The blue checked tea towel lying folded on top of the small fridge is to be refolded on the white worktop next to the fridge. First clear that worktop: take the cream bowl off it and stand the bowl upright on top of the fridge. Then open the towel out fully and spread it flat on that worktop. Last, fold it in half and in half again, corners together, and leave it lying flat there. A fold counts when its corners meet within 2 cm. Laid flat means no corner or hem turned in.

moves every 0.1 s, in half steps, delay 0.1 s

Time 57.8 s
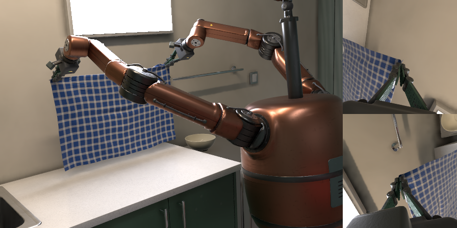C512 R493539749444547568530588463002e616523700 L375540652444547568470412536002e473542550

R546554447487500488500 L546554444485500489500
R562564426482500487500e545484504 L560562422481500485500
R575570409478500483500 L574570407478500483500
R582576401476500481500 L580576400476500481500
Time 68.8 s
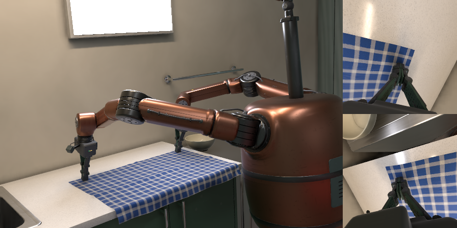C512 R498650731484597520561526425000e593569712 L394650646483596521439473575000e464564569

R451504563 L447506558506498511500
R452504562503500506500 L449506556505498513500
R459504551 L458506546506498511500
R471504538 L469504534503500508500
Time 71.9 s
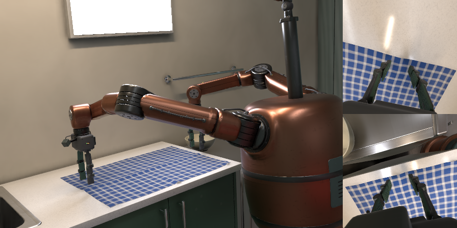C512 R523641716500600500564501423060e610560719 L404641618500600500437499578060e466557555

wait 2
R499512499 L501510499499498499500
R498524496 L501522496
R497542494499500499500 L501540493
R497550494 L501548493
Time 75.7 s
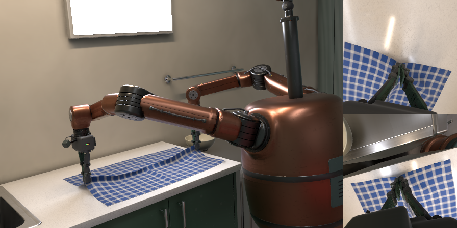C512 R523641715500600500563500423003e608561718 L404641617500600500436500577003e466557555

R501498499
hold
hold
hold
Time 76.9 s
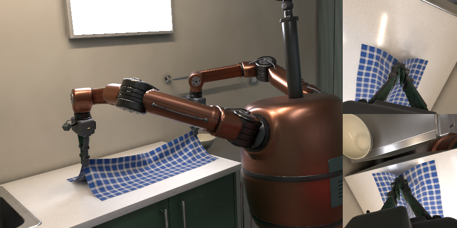C512 R522622720491599511563514424002e614549717 L403621623491599511437485576002e469551549

R475370548528500520500 L474370547526500521500e515474487
R470376548529500521500 L470376548526500521500e511480494
R473398535528500520500 L473396538525500520500e509486487
R485424519524500519500 L487424520524500519500e510492466
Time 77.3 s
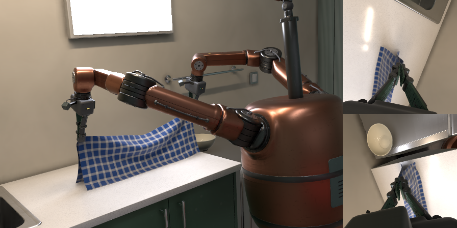C512 R518599728479594526560533427002e618539713 L399599630479594526440467572002e472546546

R512468487518500513500 L509468487518500516500
R536508457512500511500 L533508455513500512500
R555546431509500508500e558480504 L555546431510502507500
R566568419506500505500 L567568418507502504500
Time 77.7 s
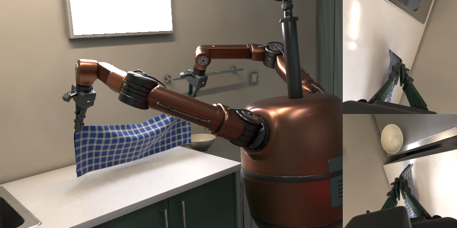C512 R518591728470588537556547432002e624534712 L399590630469588536444453568002e474546537

R570582415504500504500 L570584415506502503500
R568588416503500503500 L570590415504500501500
R566594419503500503500 L567594420504500501500
R566596419e506500500 L567594420504500501500
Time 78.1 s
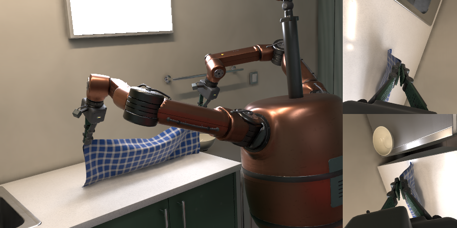C512 R529604713467585540554552434002e633532713 L411604616467586539445449566002e480556514

R566596419504500501500e494498497 L567596420506500503500
R566594419e483498495 L566596419
R566594419503500503500e469502496 L564594421504502504500e571556413
R564592421503500503500 L564592421e575554417
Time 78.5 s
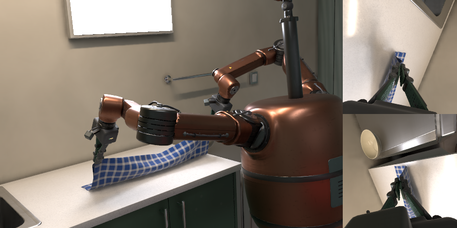C512 R541621700466584542553555436002e633532713 L422620602465584542446446564002e490566497

R564590421503502503500 L566588422503502503500e581550423
R564582421 L566584422504500501500e585542434
R560572425501500501500 L560572428e584526441
R554558435 L554560435e576504453
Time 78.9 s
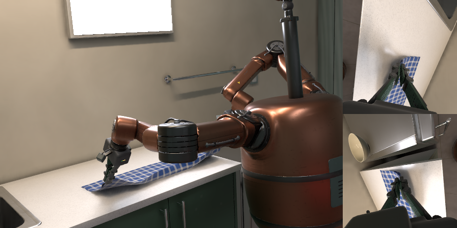C512 R552636686464582544552557436002e623533711 L434636589464582544448443564002e504574483

R542540451 L542540451e557488470
R528526466 L530526465e538482486
R515514481 L515514481
R505506494
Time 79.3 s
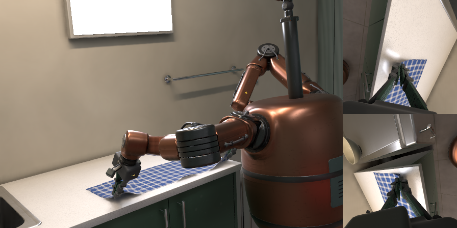C512 R560645676463582544552557437002e613536709 L442644579463582544448443563002e515574477

hold
hold
hold
hold
R501500499500500500514 L500500500500500500514
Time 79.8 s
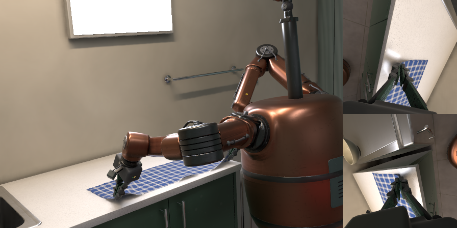C512 R560645676464582544552557437002e612537709 L442645578464582544448443563002e516573477

hold
L501498499
hold
hold
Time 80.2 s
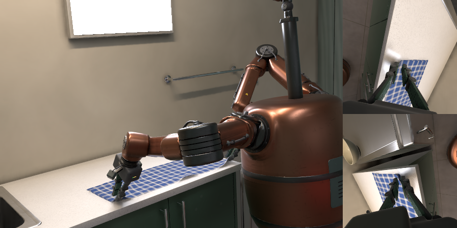C512 R561645675464582544552557437016e612537709 L442645578464582544448443563017e516573477

hold
R503498500500500500514 L500500500500500500514
R504498501 L500498497
R511494502500500500518 L498496490500500500517
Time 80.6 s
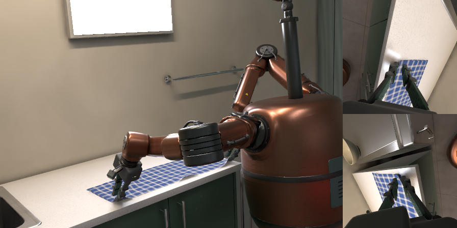C512 R561645675464582544552557437016e612537709 L442645578464582544448443563017e516573477

R520492502 L495492482
R531484504500500500521 L489484471500500500518
R540474507499502499500 L483474463496500499500
R542456514493502493529 L479456464491500495529
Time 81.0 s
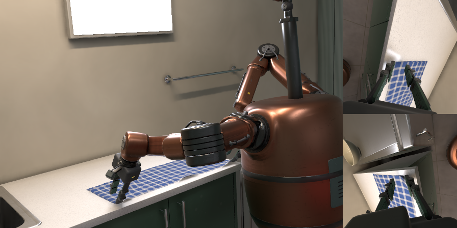C512 R563644676464582544552557437038e615536709 L441644576464582544448443563038e518573476

R533434517487502488500 L479432473485500489500e479490511
R519414520478500483516 L480412487479500484517e453484525
R505400518475500480500 L482398499475500480500e431474540
R496408516474500481500 L486408506475500480500e424472547
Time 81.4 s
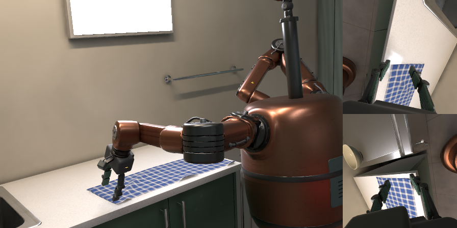C512 R570634678469587539555550433070e634531712 L438634570468587538445450567071e517572477

R495428512479500484500 L489426509479500484500
R496456507487500491500 L493454507485500489500
R500478503 L497476503
hold
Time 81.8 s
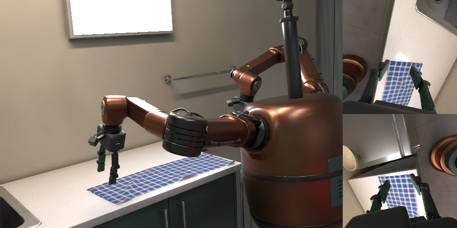C512 R569621681478594527559535427070e648530713 L435620571477594527440465572070e506568483

R501498501500500500500
hold
hold
R499502499500494497497 L506500514500504500497
R496504496501486496500 L514500532497510500494
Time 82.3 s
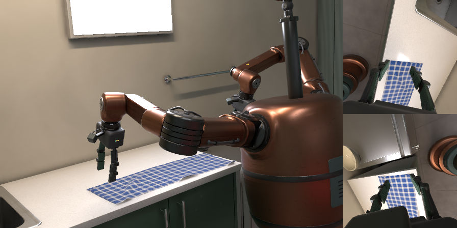C512 R569620681479594527560534427070e649530713 L435619571478594526440466573070e505567484

R491508495502472491494 L528500564493520499500
R488512492504460490494e487508505 L541500592489530498496
R485514489505446486500e483510506 L554500619487538496500
R484516488505440483497e479510508 L563498636486544498497
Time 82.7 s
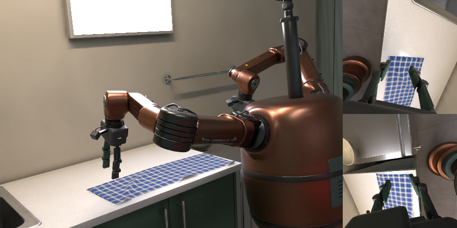C512 R568621680479595525570532437061e647531714 L439619580481595525447469579061e499565489

R482518487505436483500 L566498644486546498500
R481518488505434483497 L568500648486548498497
R482518487505434483500 L568500648484546496500
R481518488506434481497 L568500648484546496497
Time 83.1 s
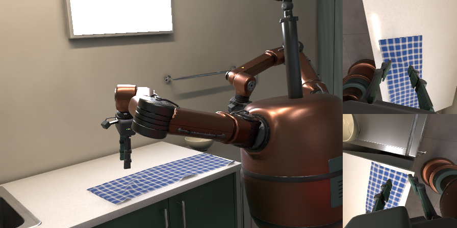C512 R565624678480596520591525468055e643534715 L450619605489597520470478593055e484559506

R482518487505434483500e465516506 L568500646484546496500e439464659
R482518487505434483500 L568498646486548498497
R482518487505434483497 L568498646486548498500
R484518485505434483500 L569498647486548498500
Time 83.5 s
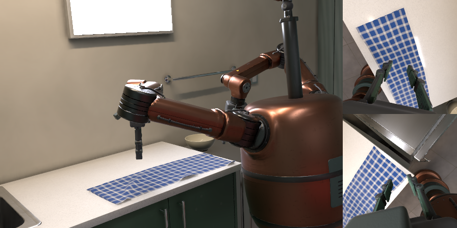C512 R561627676484597517599515507052e637537716 L461620630495599512497488599049e472553533

R482518487505436483500 L569502647486546498500e491482676
R484516488506442484500 L573504642489546498500e505486672
R487514491505454488500 L584508633490544499500e516492661
R493510493502466491500 L595514624494544500500e522502645
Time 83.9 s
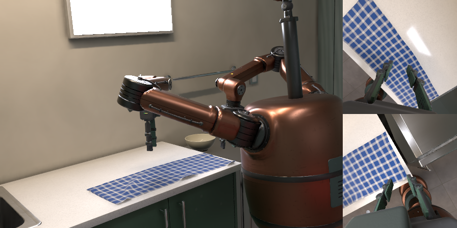C512 R558630673489598514589504545048e630540717 L472620656499600503525497597049e469550565

R496508496501480496500 L606522615497540500500e529508635
R499508499 L613528611500540500500e536512627
L618530605503538500500e541514621
R501504499 L621532602503538500500e548516617
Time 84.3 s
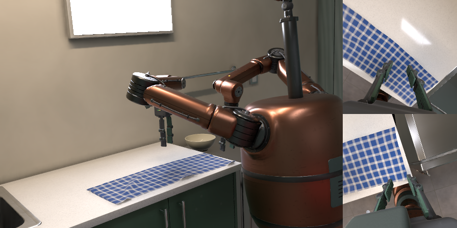C512 R557632672490599514581500558049e627542717 L490623677500600499549501587049e473550590

R501504499 L621532602503538500500e556520616
R501506499 L621532602503538500500e565526619
R500510500 L615534599503538500500e570530613
R500514500 L608536593503534500500e573532604
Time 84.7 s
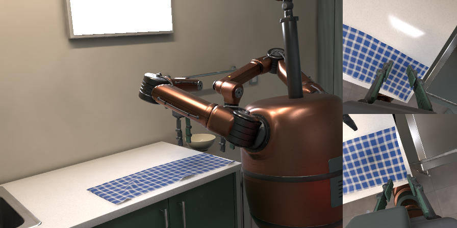C512 R557633672490598514581500558049e626542717 L510629696500600499568501574049e483554611

R501522499 L588542575503528500500e562532581
R501528499 L565544556503520500500
R501530499 L537540531503512500500
R500528497 L515532513501506499500
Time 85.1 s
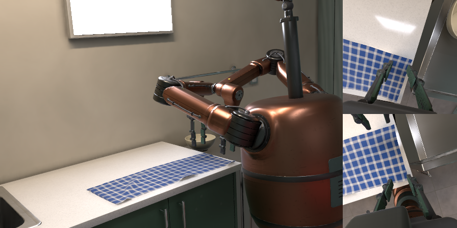C512 R557636672490598514582500558049e625543718 L527636710500600500580500560049e494559627

R499518499 L504518504
hold
hold
hold
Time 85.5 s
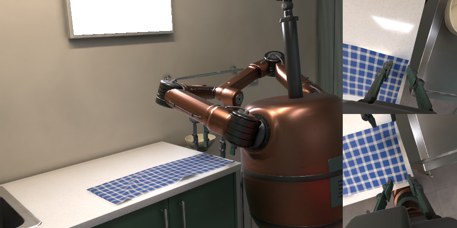C512 R557640672490598514581500558049e624545718 L529640712500600500582500558049e496562630

hold
L499500499
hold
hold
L499500499
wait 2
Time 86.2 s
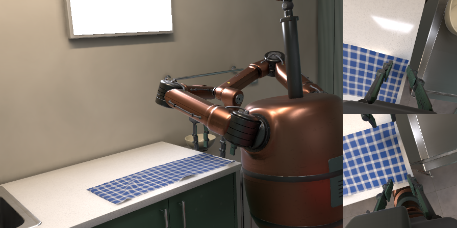C512 R557640672490598514581500558049e624545718 L529640712500600500582500558049e495562629

hold
R500508500 L500508497
R497518500 L498518493
R496532499e484508499 L498532490
R494542500 L497542489
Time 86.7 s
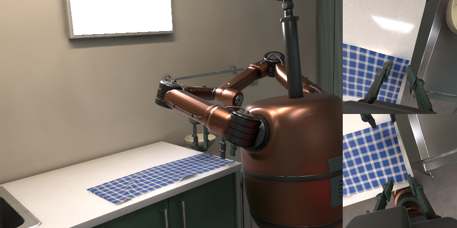C512 R557642672490598514582500558049e623546719 L529642711500600500582500558049e495563629

R496544499 L497546492
R497542500 L500542494e499514504
R500532500 L501532499e500510503
R500522500 L501522499
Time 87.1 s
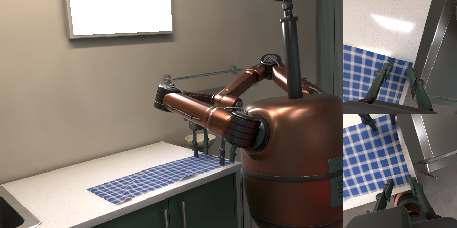C512 R556649672490598514582500558049e620549719 L528649710500600500581500558049e493567629

hold
R501520501
R501520501499500499497
R501520501499500499496 L501522499
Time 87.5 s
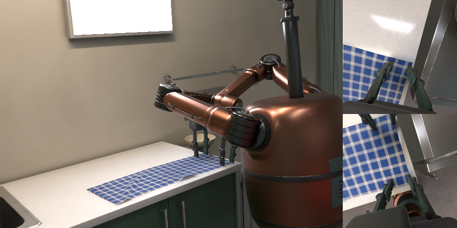C512 R556649672490598515582500558049e619549718 L528649710500600501581500558049e494566629

R501520501499500499509 L501522499499500499497
L501522499499500499508
L501522499499500499510
hold
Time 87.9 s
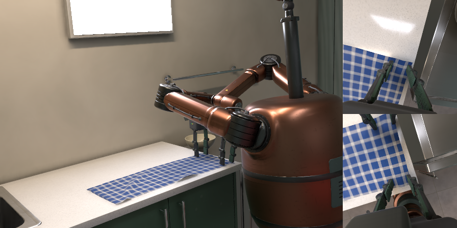C512 R556649672490598515582499558048e619549719 L528649710499600501581500558049e494566629

L499522499499500499493
L499518499499500499490
L499520499499500499490
hold
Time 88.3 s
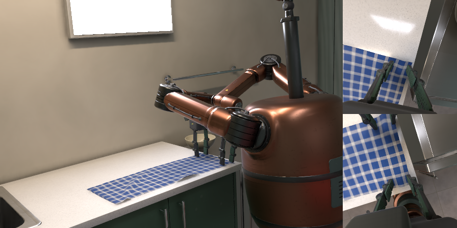C512 R556649672490598515582500558048e619549719 L528649710500600501581500558049e494566629

R501520501500500500494 L497520497497500500490
L497522497497500500495
hold
R501520501499500499490
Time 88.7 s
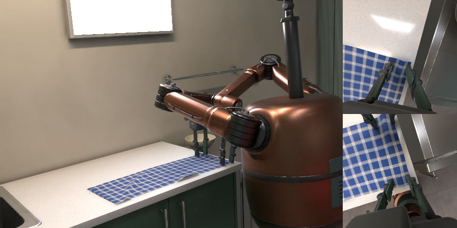C512 R556649672490598515582500558043e619549718 L528649710499600501581500558043e494566629

R501522501499500499504
R500522503499500499505
R500520503500498500505 L497522497499500499497
hold
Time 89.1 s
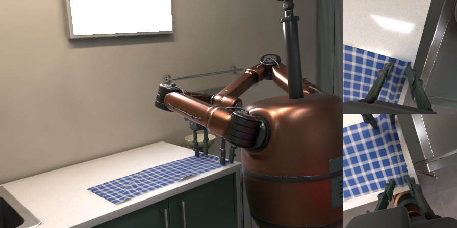C512 R556649672490598515582499558041e619549718 L528649710499600501581500558043e494566629

R500520503 L496522496
hold
hold
hold
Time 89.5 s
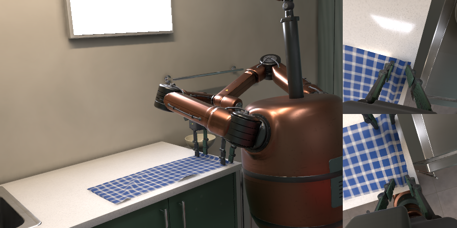C512 R556649672490598515581499558040e618549718 L528649710500600501581500558041e493566629

hold
hold
hold
hold
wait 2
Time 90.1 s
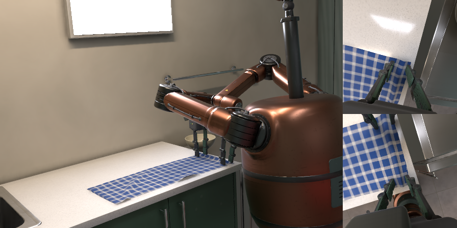C512 R556649672490598515581499558040e618549718 L528649710500600501581500558041e493566629

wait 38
R500520503497500500494 L497522497497500500495
R499520501
hold
R500520500500500500500 L497522497
R500520500500500500497 L497522497499500499496
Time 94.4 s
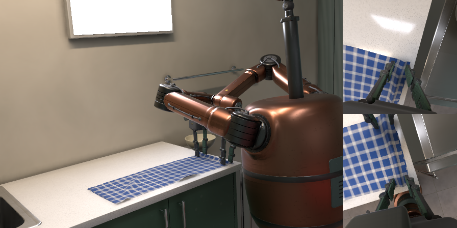C512 R556649672490598514581500558035e619549718 L528649710500600501581500558036e493566629

L496522496
R499520501499500501492 L496522496499500499493
R497520500
R497520500499500499490 L496522496499500501490
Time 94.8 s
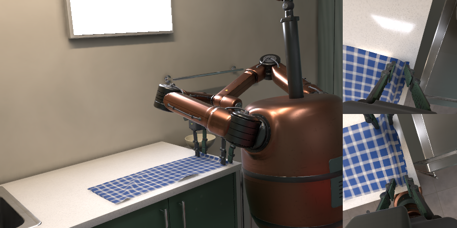C512 R556649672490598515582499558030e618549718 L528649710500600501581500558030e493566629

R496520499 L496522496
R494522497499500499490 L494522495499500499490
R493522496499500501490 L490524493499500499490
R493522496499500501492 L490524493499500499492
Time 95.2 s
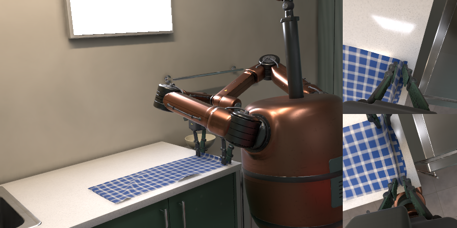C512 R555649671491598515582499558017e617549718 L527649709499600501581500558017e493566628

R494522497500500500495 L491524495499500499494
R496518499 L493520496497500500495
R497508500 L494510497497500500495
R499490501 L494492497
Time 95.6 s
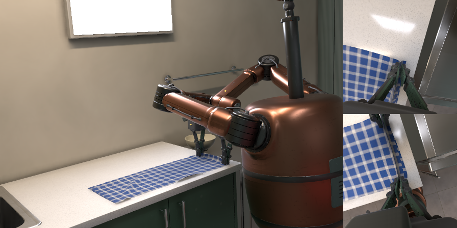C512 R554649670490598515582499558004e616550717 L526649709500600501581500558005e492567628

R500466500 L496468499
R500448500 L497448500
R500444497 L501444499501500501490e505468494
R501462499 L503460497e504476496
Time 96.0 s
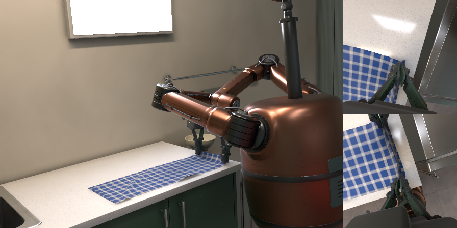C512 R553645671490598515582499558004e618548717 L525645708500600500581500558005e492565627

R500480500e508486497 L500482500e503484497
Re504494498
L500498500
hold
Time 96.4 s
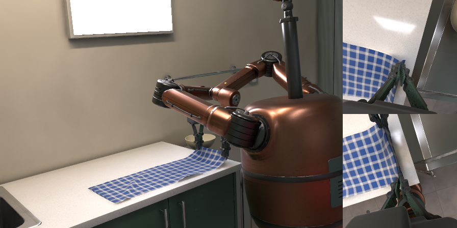C512 R554640671490598515582500558004e620545717 L525640708499600500581501558004e492561626

hold
hold
hold
R500502500 L500502500
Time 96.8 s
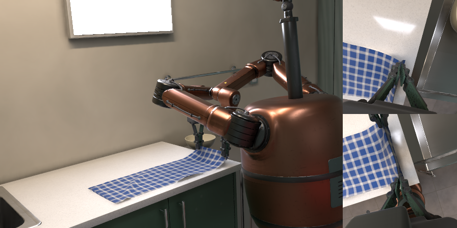C512 R554640671490598515582499558004e620545717 L526640708499600500581501558004e492561626

R499504499
hold
L500502500
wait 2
R501488501 L503490500
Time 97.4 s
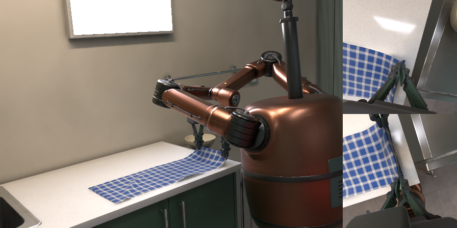C512 R553640670490598515582499558004e619545717 L526640708499600500581501558004e492561626

R503474503500498500500 L504476501
R504450504 L506450505
R509428505 L507426507
R509404508e546458491 L509402508500498500500e521452498
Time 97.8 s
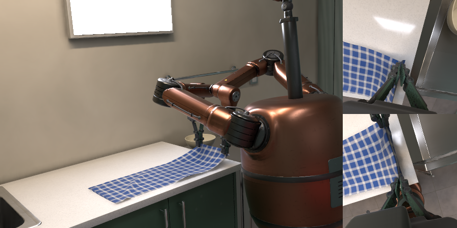C512 R554635671490598514581499558004e621544717 L526635709499600500581500558004e493560626

R510388509500498500500e552454488 L512388508e528446499
R512380511e553454486 L512378511500496500500e533442500
R513378509e550458484 L513378509e533448503
R512378511500498500500e546462482 L512378511e540448504
